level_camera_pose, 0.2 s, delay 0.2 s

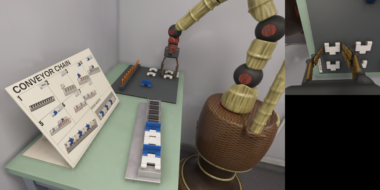R 211 445 1075, 0 100 0, -97 0 23, 76. Camera 485, 3 51 86, 100 -6 0
R553611519500600500403500523076

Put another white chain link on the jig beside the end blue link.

R553613519500600500403500523044
